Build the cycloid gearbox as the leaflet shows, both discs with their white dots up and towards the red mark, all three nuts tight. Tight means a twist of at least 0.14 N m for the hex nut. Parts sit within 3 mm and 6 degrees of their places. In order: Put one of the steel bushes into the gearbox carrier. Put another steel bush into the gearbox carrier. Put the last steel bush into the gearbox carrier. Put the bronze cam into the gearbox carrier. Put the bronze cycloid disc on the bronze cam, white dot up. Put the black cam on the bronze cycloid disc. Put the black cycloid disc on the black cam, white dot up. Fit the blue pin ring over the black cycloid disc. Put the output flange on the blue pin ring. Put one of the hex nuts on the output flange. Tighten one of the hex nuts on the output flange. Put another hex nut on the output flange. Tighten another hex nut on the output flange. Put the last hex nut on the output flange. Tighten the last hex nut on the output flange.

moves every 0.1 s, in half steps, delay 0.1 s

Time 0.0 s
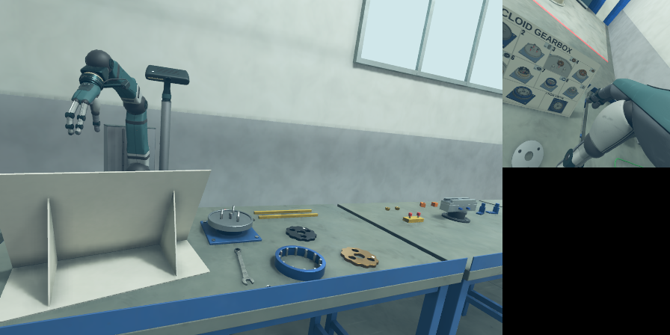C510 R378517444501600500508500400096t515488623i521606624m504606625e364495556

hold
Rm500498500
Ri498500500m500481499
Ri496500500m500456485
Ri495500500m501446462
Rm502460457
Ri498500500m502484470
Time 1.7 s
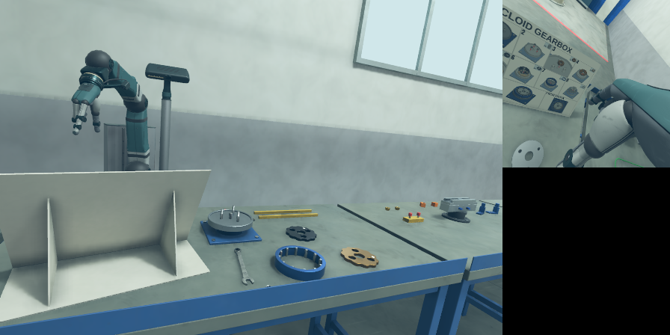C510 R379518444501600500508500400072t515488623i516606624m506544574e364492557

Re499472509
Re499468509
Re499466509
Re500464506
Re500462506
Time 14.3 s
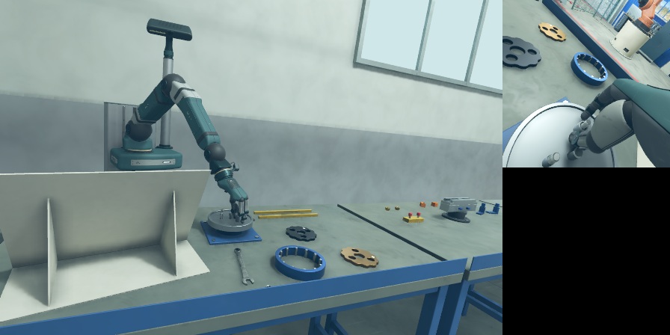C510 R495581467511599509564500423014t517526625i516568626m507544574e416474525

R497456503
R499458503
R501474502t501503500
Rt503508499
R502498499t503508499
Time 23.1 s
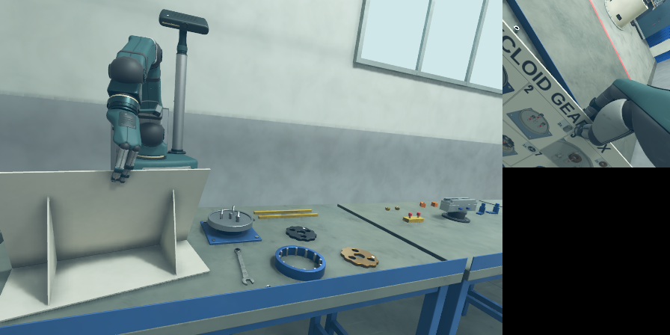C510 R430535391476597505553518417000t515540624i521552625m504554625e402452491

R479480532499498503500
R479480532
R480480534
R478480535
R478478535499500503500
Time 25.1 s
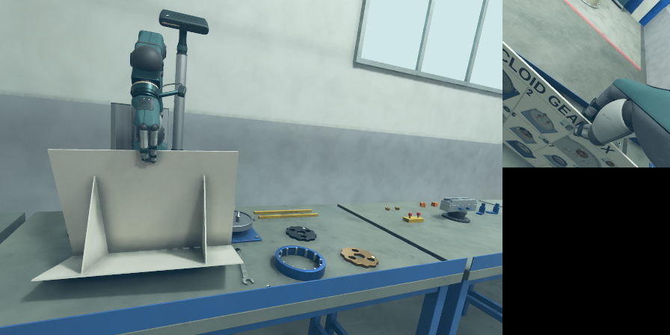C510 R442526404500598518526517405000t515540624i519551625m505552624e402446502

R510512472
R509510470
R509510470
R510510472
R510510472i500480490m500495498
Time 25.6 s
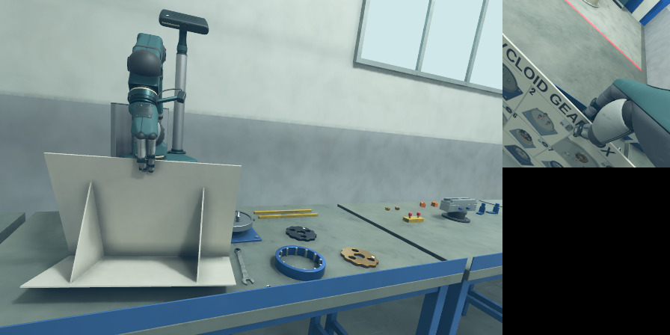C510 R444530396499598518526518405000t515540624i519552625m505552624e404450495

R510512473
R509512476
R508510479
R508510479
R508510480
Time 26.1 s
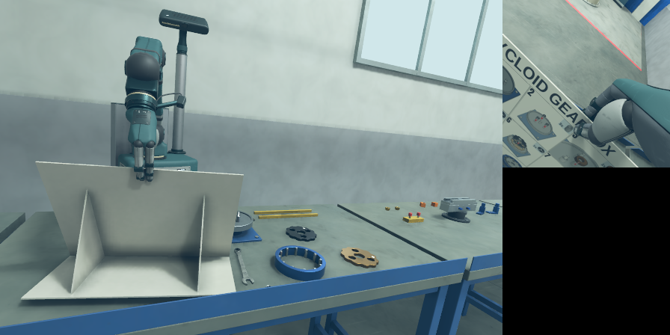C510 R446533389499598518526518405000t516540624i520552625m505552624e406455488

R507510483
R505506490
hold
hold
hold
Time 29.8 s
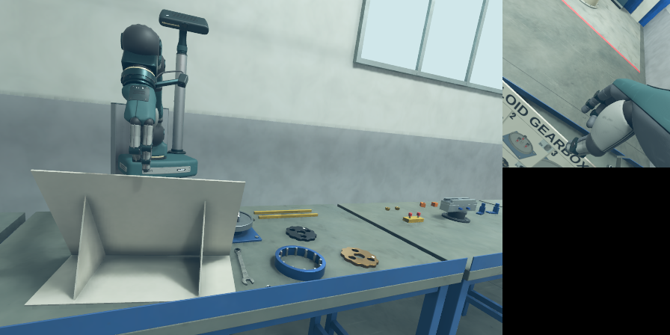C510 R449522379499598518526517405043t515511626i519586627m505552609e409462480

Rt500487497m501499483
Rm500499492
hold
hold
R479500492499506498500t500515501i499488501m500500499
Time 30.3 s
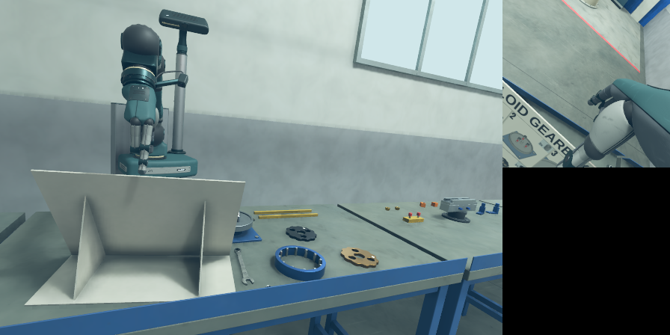C510 R449522379499598518526517405070t515488623i516604624m506543575e409462480

R454500484497514497500t500517501i499487501
R424500475496522493500t500514501i500488500
R402502465494528494500t500513500i500490500
R390502461493530492500t500514500i500488500
R385502458493532492500t500513500i500488500
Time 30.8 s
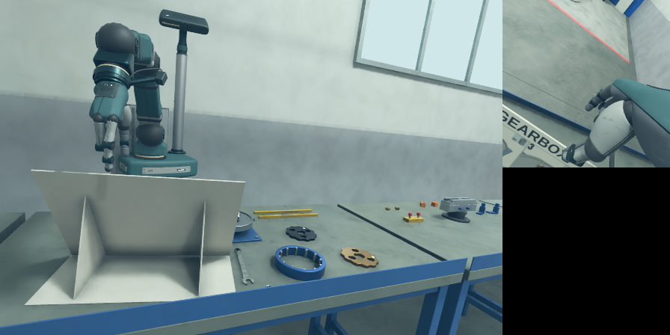C510 R434522373506599514512514402044t515507625i515588625m506543575e403460479

R383502459493532492500t500511500i500489500
R384502461491530492500t500509500i500489500
R384502461491530492500t500499500i500497500
R384504461491530492500t501504499i501493499m500500498
R384506461491530492500t500500499i500498500m500500499
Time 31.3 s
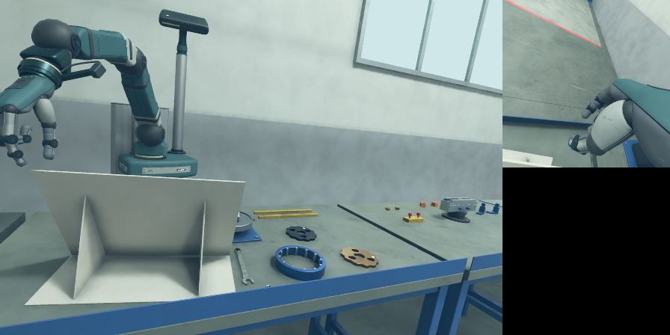C510 R404522361516599504483507402020t515522625i515571626m506543574e393462476

R386510460491528492500t500506499i500493499m500500499
R390526461492526494500t499502500i499500500m500500501
R397546463492524494500t500502500i500497499
R418572468492520494500t500500501i500502501
R443594475492514496500t500502500i500497500
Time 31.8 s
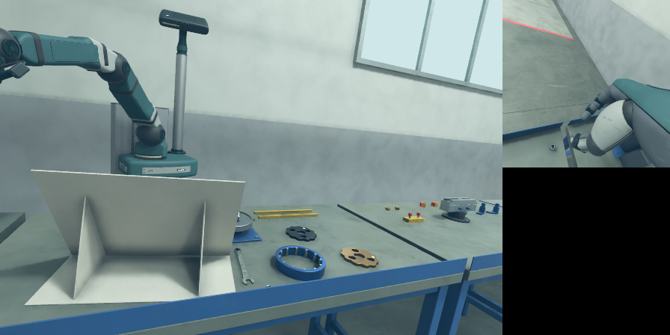C510 R375528350523597492458502409014t515525624i515567625m506543574e382470469

R469608483493508498500t501506499i501493499m500500497
R492616490t500499500i500501500m500500501
R507620496m500500501
R514620497500498500500
R516614499i499502500
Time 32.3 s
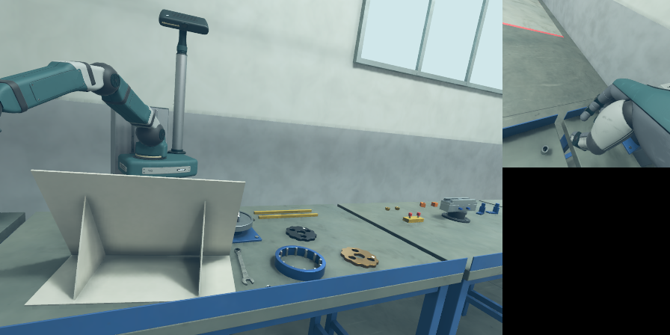C510 R368557345524596487452500412013t515526624i516566625m506543574e379481462

R516606499498498501500
R513580500498498501500
R508552499
R504524501
R503508501500500500500
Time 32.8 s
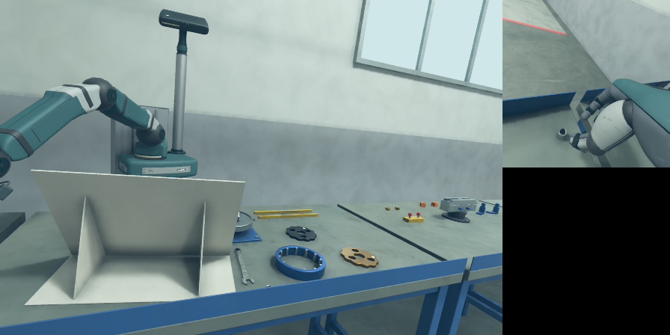C510 R372582345524596487453500412015t515525624i515568625m506543574e380492457

hold
hold
R506514494500498500500
R516530491
R518540490500496500500
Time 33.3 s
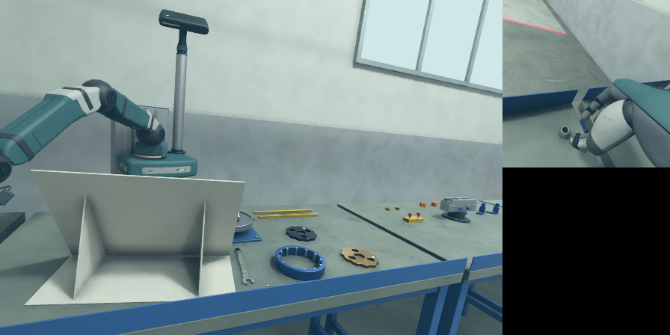C510 R372584344524596487454500411015t515525624i515568625m506543574e380494456

R516542491
R509536495
R504524499
R500512500
hold
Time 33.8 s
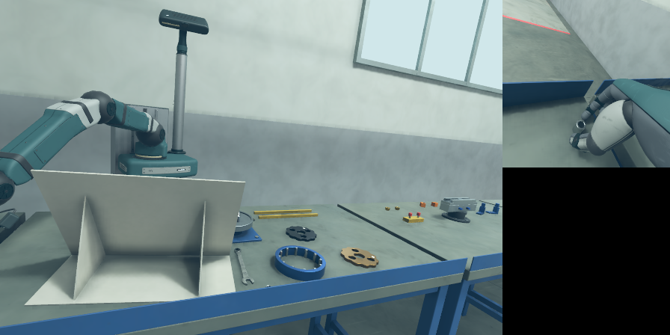C510 R376594343525596488455500411015t515525624i515568625m506543574e381501453

hold
hold
Rt500505500i500495500
hold
Ri500495500
Rt500504500i500495500
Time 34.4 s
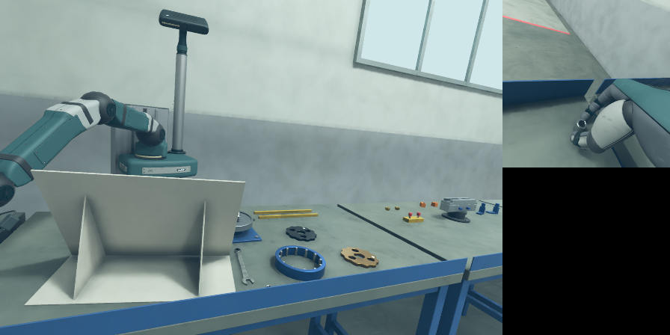C510 R375594343525596487455500411009t515529624i515564625m506543574e381502453

Ri501495500
Rt500503500i501495500
Rt500504500
Rt500504499i500496498
Rt501508498i501491497m500500497
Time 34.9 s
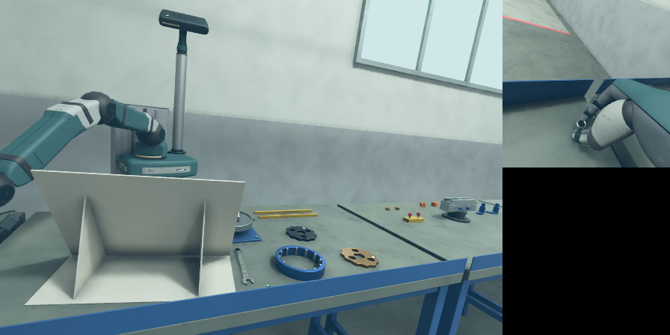C510 R375594343525596487455500411004t515532625i516560626m506543574e381502453

Rt501512496i502487495
Ri502488496m500500497
Rt501513496i502488496m500500497
Rt501510497i502490497m500500497
Rt501506498i501494498m500500497
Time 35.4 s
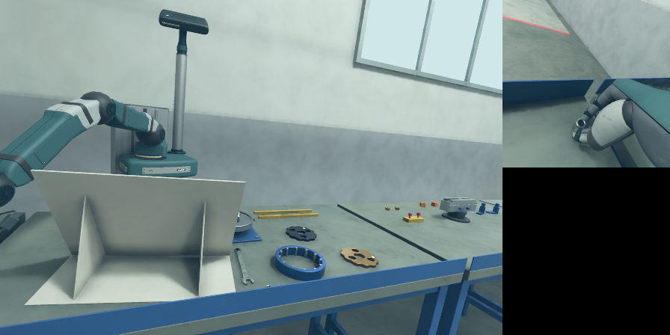C510 R376594343525596487455500411002t515533624i516558625m506544570e381502453

Rt501505499i501495499m500500497
R500488500m500500497
R501466502
R482448516500502500500m500501498
R452442539500508500500
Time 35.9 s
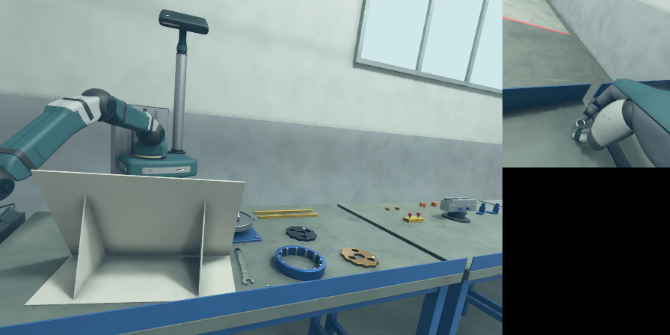C510 R375590343525596487455500411004t516532624i516559626m506544566e381499454

R432446561500512500500t500506498i500493498
R427454577502512499500t500507498
R440462594502512499500t500508497i501492497m500500499
R466470606502510499500t501510497i502490496
R490476615t501511497i502489496m500500499
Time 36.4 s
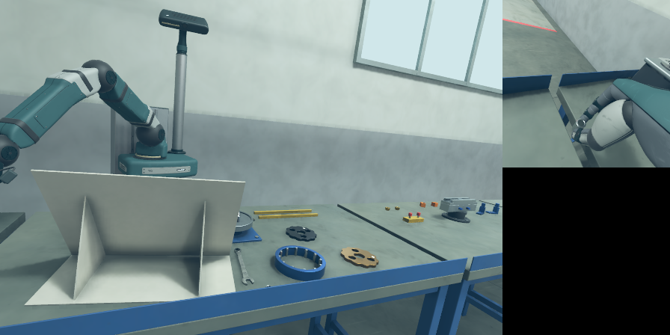C510 R359577363523596484446499416004t515533624i516558625m506545564e375478465

R508480620503502501500t501512496i502489496m500500499
R525484618t502513496i502488496
R540486613502498499500m500500499
R554488606502494499500
R569488599502490499500
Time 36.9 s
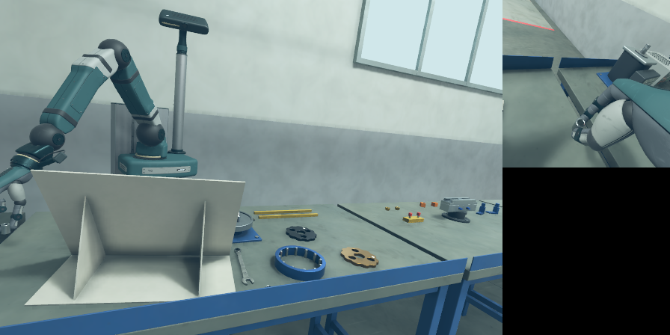C510 R364572394523596484445499416003t516533624i516558625m507545563e378457483

R584490588502486499500
R597492575502482499500
R607494561502478499500
R614496546502474499500
R622498537502472499500
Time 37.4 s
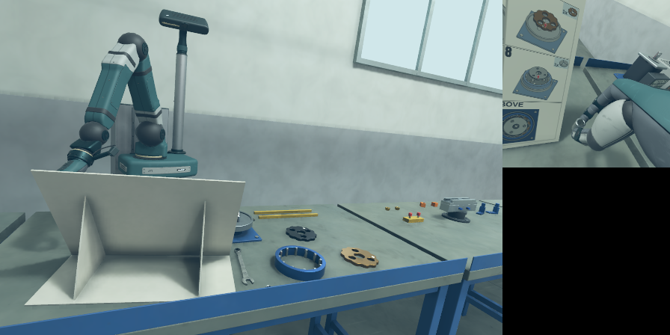C510 R388569416525596488459499409003t516533624i516558625m507545563e386447498

R626500536502470499500
R626500538502470499500
R625500541502470499500
R625500545502468499500
R622500550501468497500
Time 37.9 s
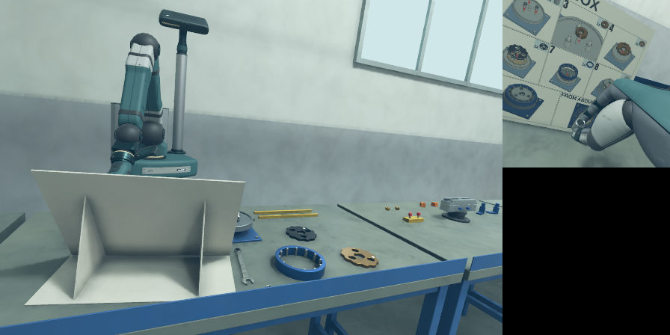C510 R419569427526596496486500401003t516533624i516558625m507545563e396445503

R620502557501468497500
R618502562499468498500
R614502565499468498500
R613504572502468499500
R609504575502468499500
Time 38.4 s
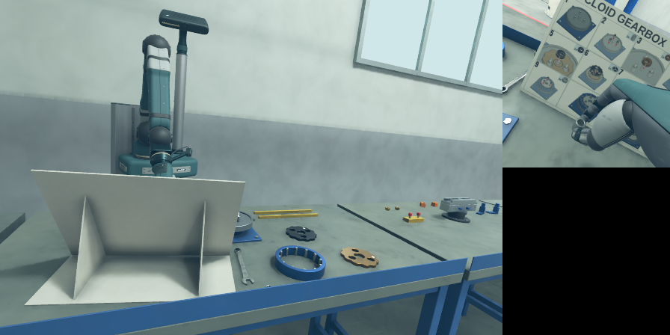C510 R448569443527596504515499401003t516533624i516558625m507545563e404444508

R607504580501466497500
R603506582501468497500
R598506579501470497500
R583504567502474499500
R561502551502480499500
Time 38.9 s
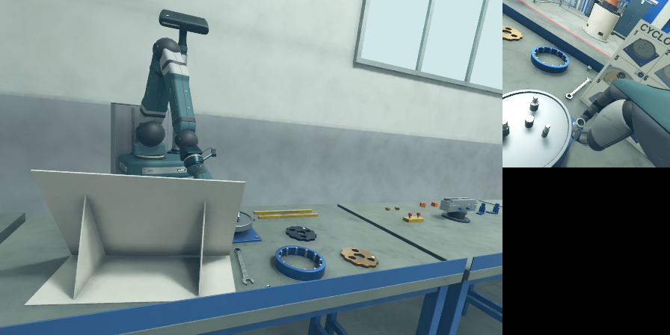C510 R473571462524596511543500410003t516533624i516558625m507545563e412445512

R539502534499488498500
R520502516
R509500508t500510497i501490496
R504500505502500499500t500506498i500494498
Rt500505499i500495499m500500501
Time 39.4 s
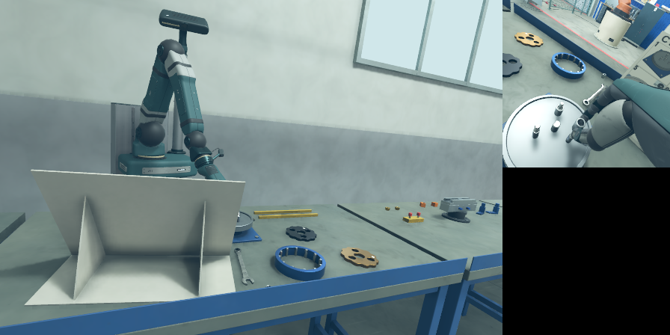C510 R479571468524596513549500413003t516533624i516558625m507545563e416445513

hold
Ri501494498m500500502
hold
R498508501
R496516501
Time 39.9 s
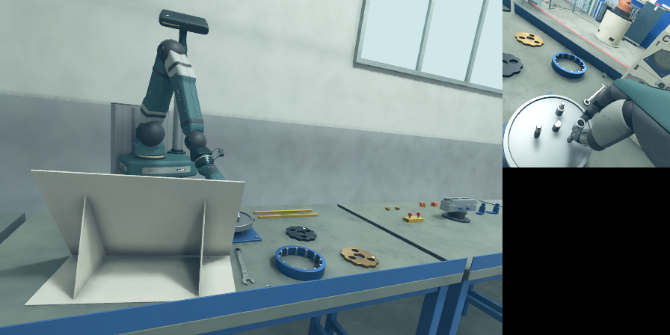C510 R479571468524596514549500413004t516532624i516558625m507545565e416445513

R496522501
R498524501
R500528500
R500532500
R500530500
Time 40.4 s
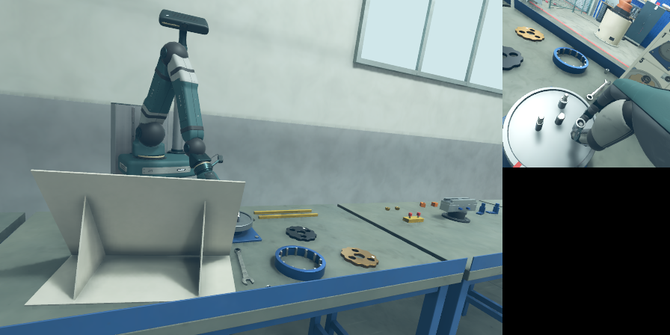C510 R479578469524596514549500413004t515532624i516558625m507545565e420448509

R500522500
R500512500
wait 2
Rt501505499i501496499
Rt500502500i500498500
Rt500499500i500501500
Rt500497500i499503500
Rt500495500i499505500
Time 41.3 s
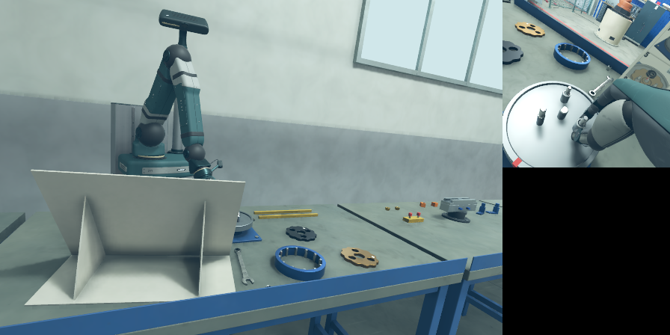C510 R479582469524596514549500413006t515531624i516560626m507545565e424451506

Rt500494500i499508500m500500502
Rt500497500i500506500m500497505
Ri500503500m500498505
Rm500500503
Rm500500502
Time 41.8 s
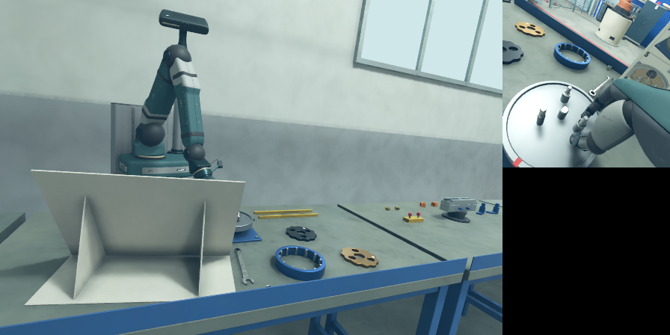C510 R479582469524596514549500413014t515526624i515567626m507543570e424451506

Rm500500502
Rm500500502
Rm500500502
Rm500500502
hold
R498496501m499501501
R500480500
R500460500
R500454500m500500501
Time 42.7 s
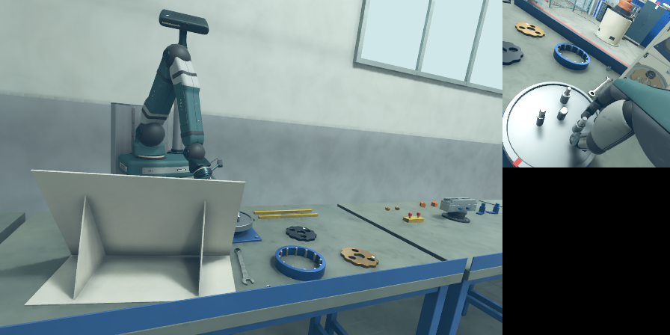C510 R479580469524596514549500413014t515526624i515567626m506543574e422450507

R500458500
R499476498
R500492500
hold
R500500500
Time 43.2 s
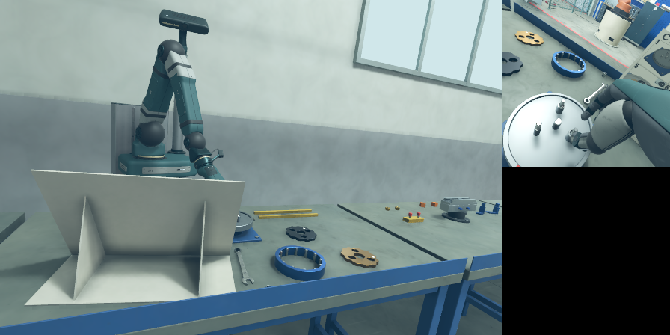C510 R479572469524596514549500413014t515526624i515567626m506543574e416446513

hold
Rt500496501i500506501m500500504
Rt500485502i500516502m499502519
Rt500472500i503529500m498522541
Rt500468498i505529498m498555544
Rt501476497i504518497m499552528
Ri503510498m500535508
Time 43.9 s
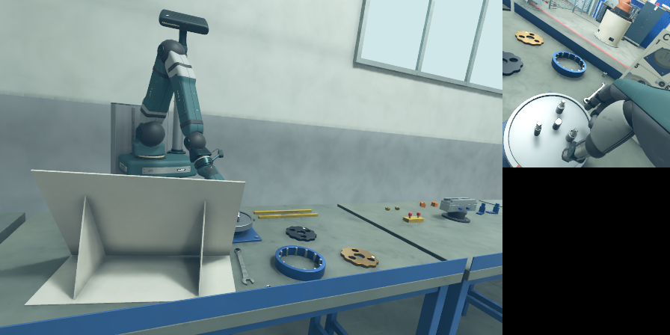C510 R479572469524596514549500413066t515500626i518596627m504566618e416446513

Rt500496499m500518500
hold
hold
R498478494500500500500t500511501i500484501m500489499
R496456487501502502500
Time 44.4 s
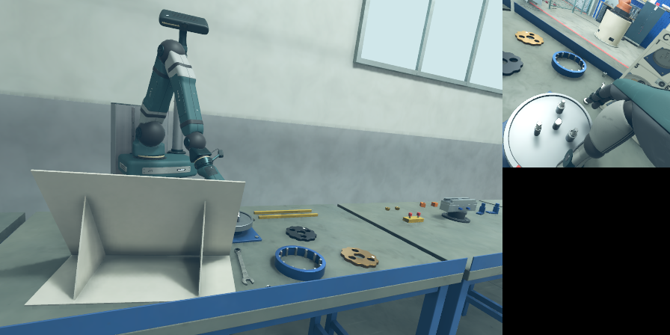C510 R479572469524596514549500413096t515488623i521606624m504606626e416446513

R488436464501506502500t500514501i500487501m500489500
R480426439499510504500t500512500i500488500m500488500
R474428420501512508500t500512500i500488500m500488500
R467436408503514508500t500512500i500490500m500488500
R465444400503516508500t500511500i500488500m500488500
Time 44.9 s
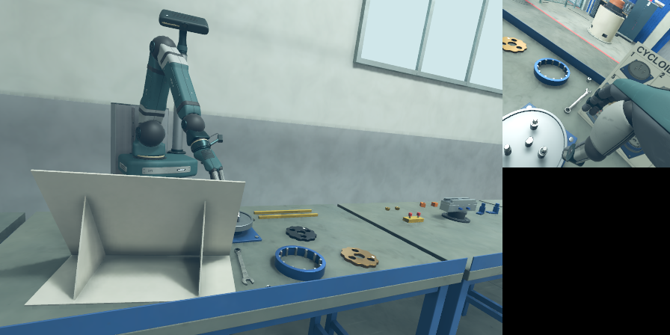C510 R475556457521597512543502410061t515508624i521581626m504586625e406442519

R463450396501514508500t500510500i500495500m500488500
R462454392501512510500t500509500i500494500m500495500
R460458393503512509500t500503500m500495500
R461458395503510508500t500503500
R461456395503510508500i500497500m500499500
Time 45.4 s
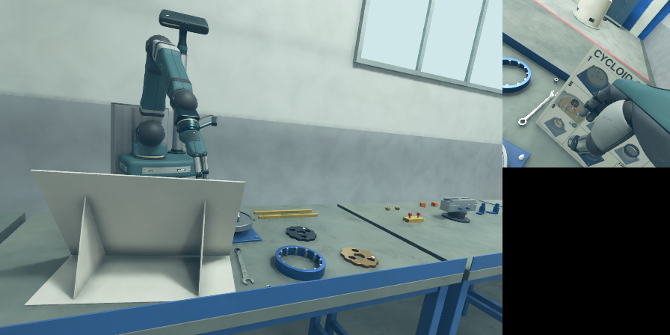C510 R466542429515598513531508405034t515522625i521570626m504572625e405443512

R461456395503508508500t500507499i500495499m500498500
R462456392503508508500t500502500i501500500m500499500
R463458394504506507500
R462458397504506507500i500503500
R462462399502506506500
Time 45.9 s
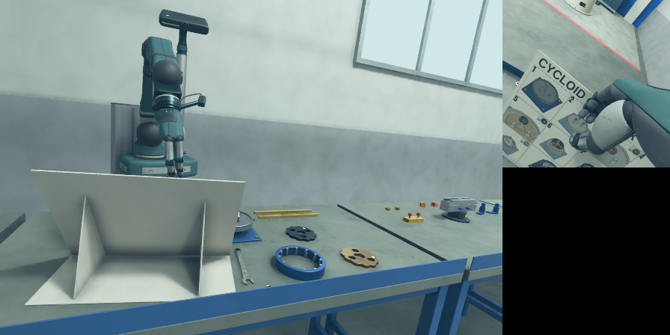C510 R457530401509598516522513403028t515525624i521568626m504569625e407449497

R464468404502504506500
R474484429502502506500
R482500453
R491502478500502500500
hold
